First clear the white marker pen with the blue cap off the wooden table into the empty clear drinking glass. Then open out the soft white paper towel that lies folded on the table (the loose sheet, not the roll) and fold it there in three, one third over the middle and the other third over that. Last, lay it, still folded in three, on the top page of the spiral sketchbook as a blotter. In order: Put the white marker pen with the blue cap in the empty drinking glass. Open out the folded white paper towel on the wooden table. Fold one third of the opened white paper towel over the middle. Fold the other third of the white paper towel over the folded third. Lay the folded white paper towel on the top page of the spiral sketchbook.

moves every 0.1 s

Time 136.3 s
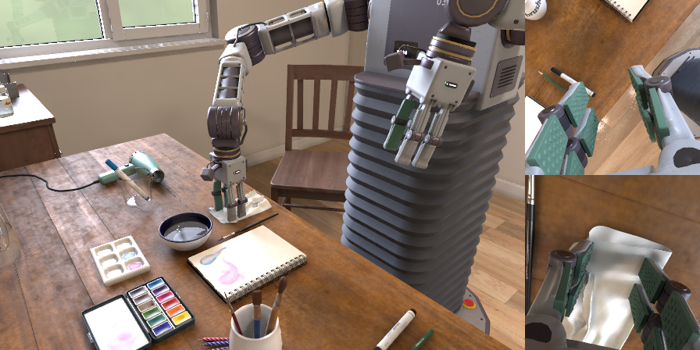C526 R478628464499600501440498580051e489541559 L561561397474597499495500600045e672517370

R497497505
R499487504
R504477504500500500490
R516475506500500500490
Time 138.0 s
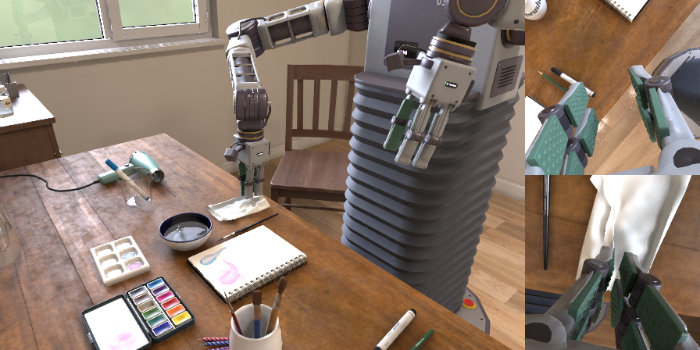C526 R492622474497600504445496583009e489538570 L561561397474597499495500600045e672517370

R501520501
R499514500500500500508
R499507502499500500500
R499501504499500500515
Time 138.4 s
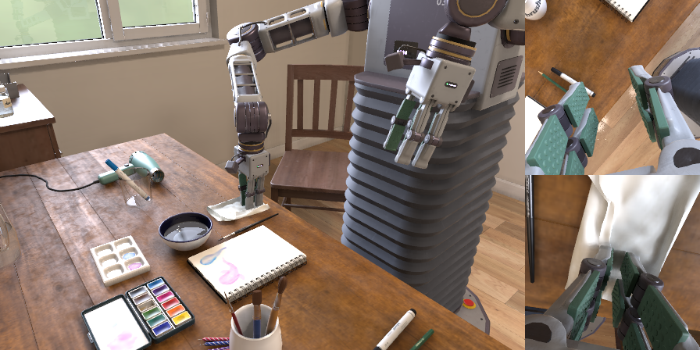C526 R492628474497600504445496584015e490541569 L561561397474597499495500600045e672517370

R498499505499500499500
R498499505499500499509
R498499505
R498499504499500500509
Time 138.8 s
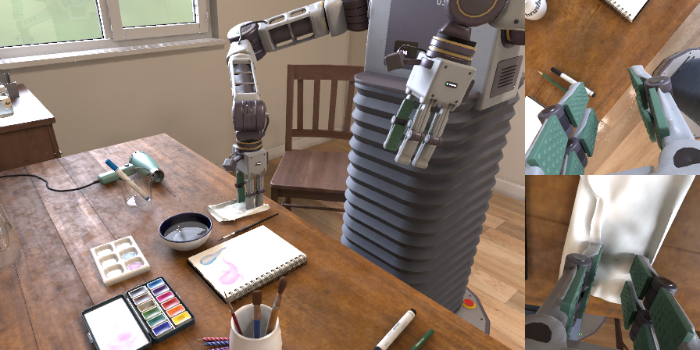C526 R491628476498600502445497584032e490540571 L561561397474597499495500600045e672517370

R498499504
R498498505500500500509
R498499506500500500500
R498497505
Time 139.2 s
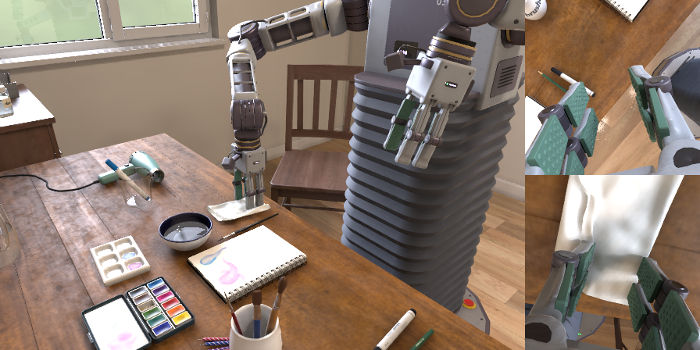C526 R490628478498600502445498584047e490540573 L561561397474597499495500600045e672517370

R499488503
R500478501
R500478499500504500500
R499485498500508500500
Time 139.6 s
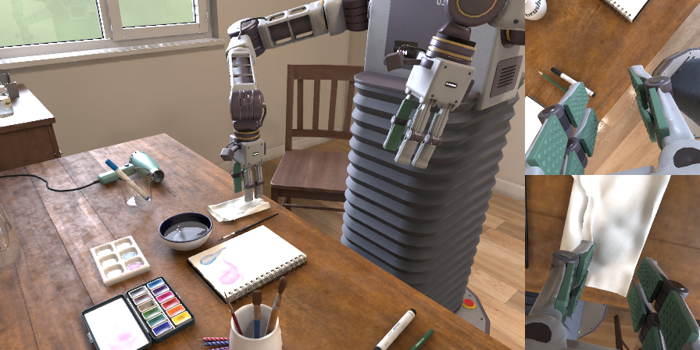C526 R489622478498600502447498585047e490538575 L561561397474597499495500600045e672517370

R498492497500512500503
R497494496499516500496
R498495496499518500500
R498495497500518500492
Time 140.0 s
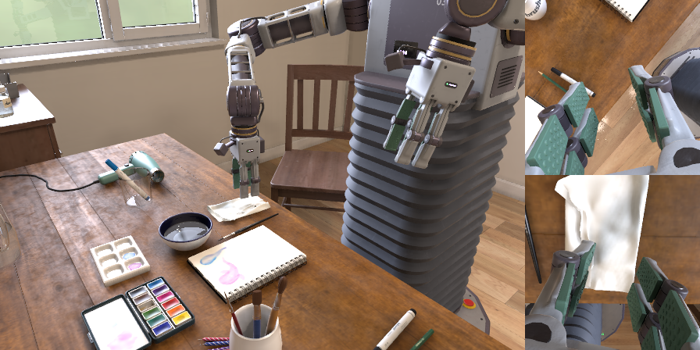C526 R488619476499600501466498594043e490538574 L561561397474597499495500600045e672517370

R498496497500518500500e499500494
R497495497500519500500e498497493
R497495497500518500500e499500495
R497495497500518500497e500503496
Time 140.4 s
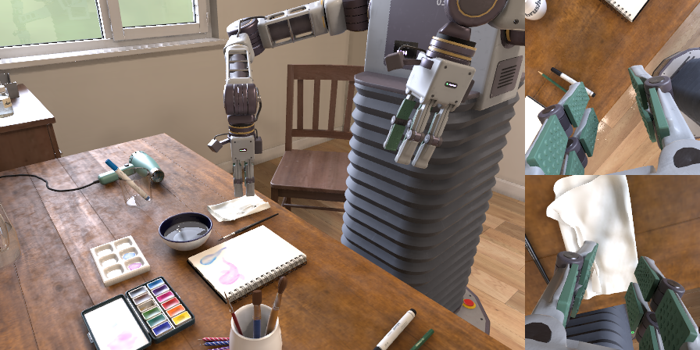C526 R487618475499600502492498600042e489537572 L561561397474597499495500600045e672517370

R498495497499518500507e500502496
R497495496499518500500
R497495496500518500500
R496495496500518500497
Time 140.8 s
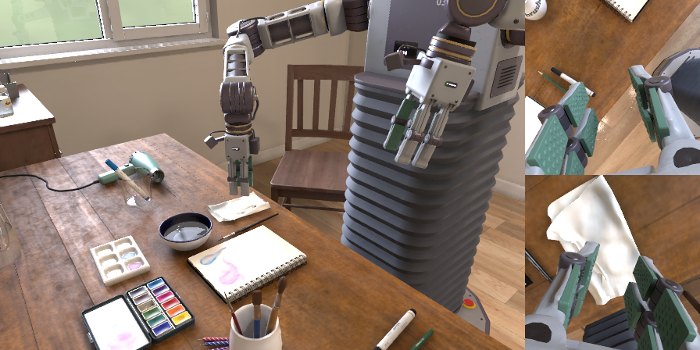C526 R485616473500600502519499598039e489538571 L561561397474597499495500600045e672517370

R496495496500518500500
R496495496499519500496
R497495496499518501500
R497495496500518501500
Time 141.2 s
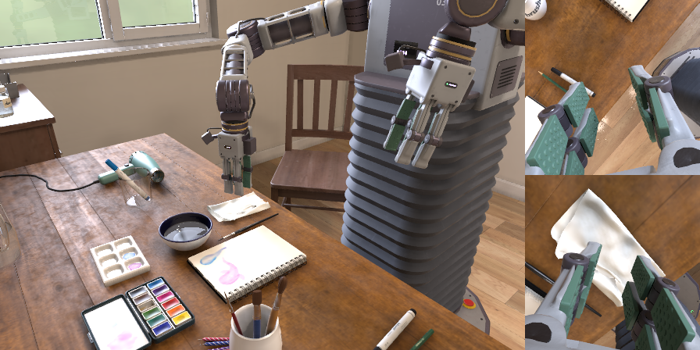C526 R483615471500600501544499590035e489538570 L561561397474597499495500600045e672517370

R497495497500518500500
R496495496500518500497
R496495497500518500507
R497495497499518500500
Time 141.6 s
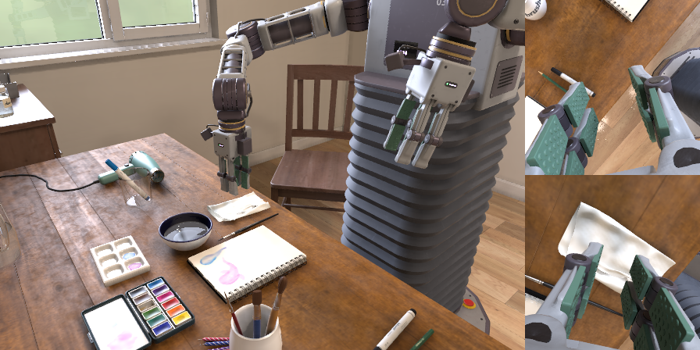C526 R482613470500600501566499575032e489539568 L561561397474597499495500600045e672517370

R498495497499518500500
R498495497500517500500
R499496498500511500500
R500498499500504500503
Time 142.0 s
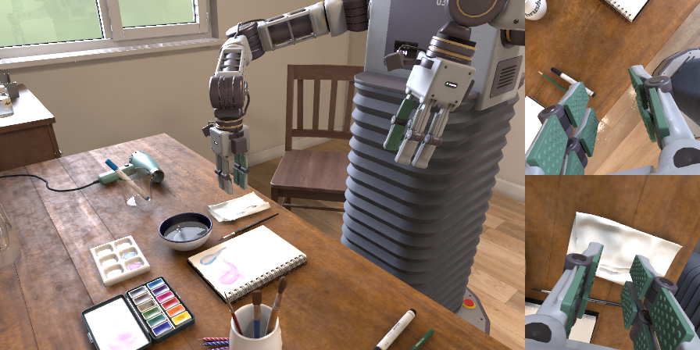C526 R481612468501600501581499558032e489539567 L561561397474597499495500600045e672517370

hold
R501499501500500501495
hold
hold
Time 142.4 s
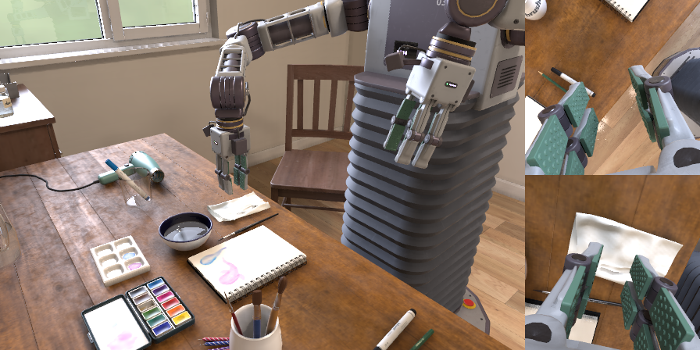C526 R481612468500600501582500558030e489539567 L561561397474597499495500600045e672517370

R510503507499501500500
R520507514499502500496
R527510519499502501500
R529511520499502501500
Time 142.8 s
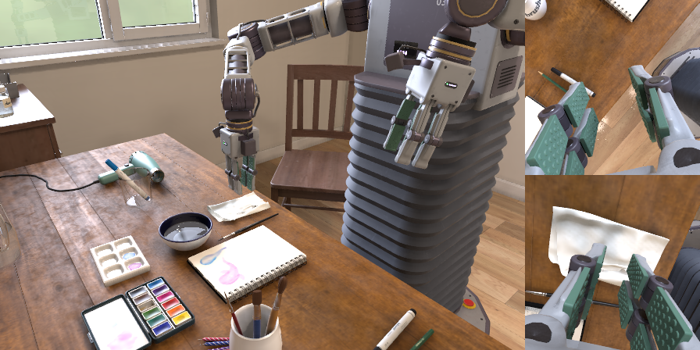C526 R488615472499600500583501556025e490540572 L561561397474597499495500600045e672517370

R529515519500502501500
R524518516500502501500
R514520510
R505520504500501500503
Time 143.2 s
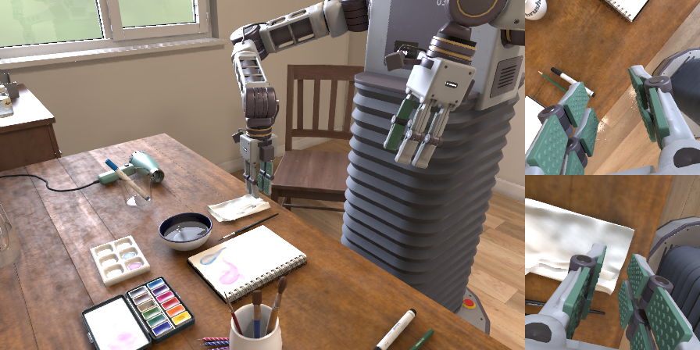C526 R497622478498600499584503554025e492543577 L561561397474597499495500600045e672517370

R500518502500500500503
R500514501500500500503
R500508501500500500496e499500497
hold
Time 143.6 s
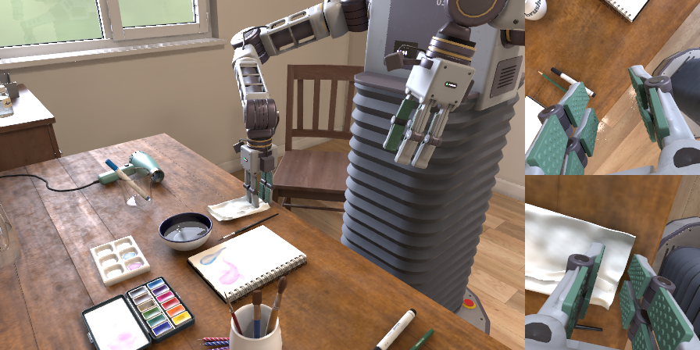C526 R497629479498600499585502553027e492545576 L561561397474597499495500600045e672517370

hold
hold
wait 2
R501501500500500499494
R500501500500500499490
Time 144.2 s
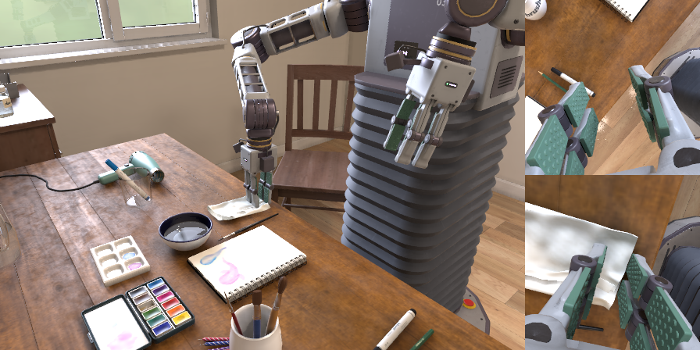C526 R497629478498600499585503553022e492544576 L561561397474597499495500600045e672517370

R499501500
R499501500501500500493
R498501500
R498501501500500500497
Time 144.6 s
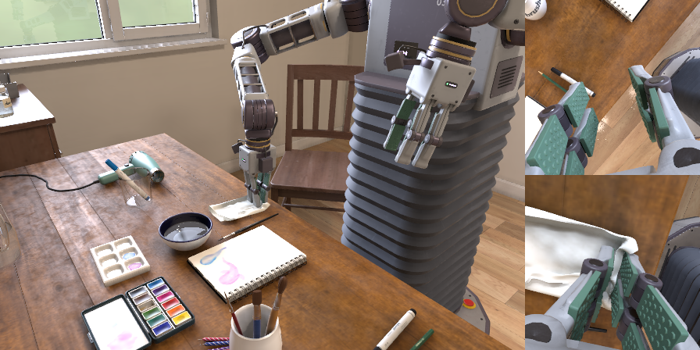C526 R496629478498600499585503553008e492544575 L561561397474597499495500600045e672517370

R498501501
R499501501500500500495
R498501500
R497502500
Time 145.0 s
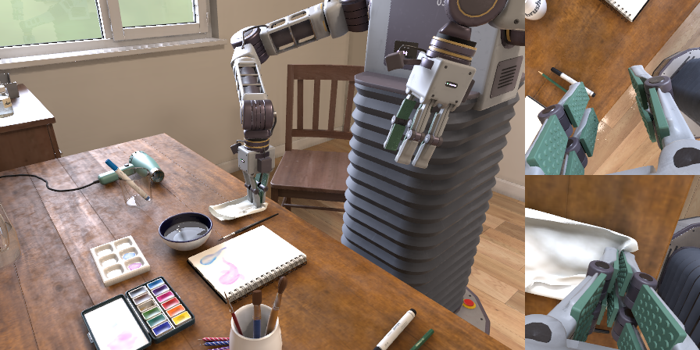C526 R495629477497600499585503553002e492545575 L561561397474597499495500600045e672517370

hold
hold
hold
R498492500501500499500
R497481499
